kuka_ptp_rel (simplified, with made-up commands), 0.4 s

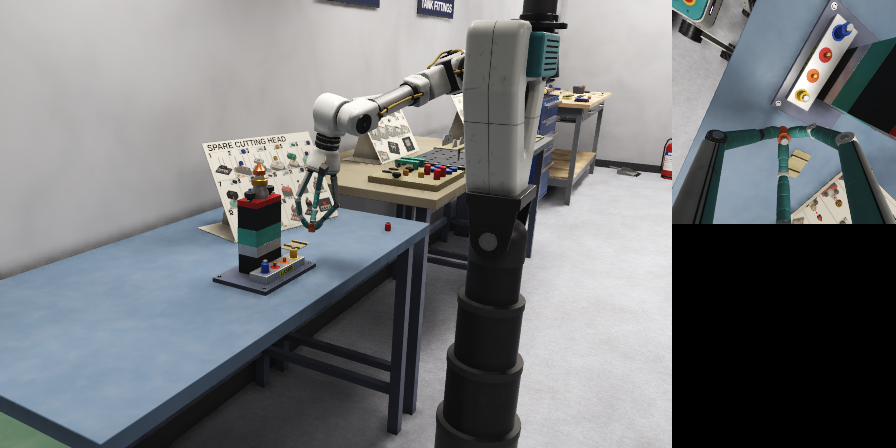R joints 82 55 -106 124 62 -72 76, 516 -206 110, 18 0 -98, 98 0 18, 11, tips 0 -12 199, 9 6 199, -11 6 199. Torso joints 425. Base. Camera -234 1026 548, 46 -84 -29, -87 -49 3

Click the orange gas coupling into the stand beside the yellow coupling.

PTP_REL {A1 -2.01, A2 -10.16, A3 -0.11, A4 -5.61, A5 -0.72, A6 -0.59, A7 5.08}
GRIP(14.2)
SET_torso({t1 1.1})
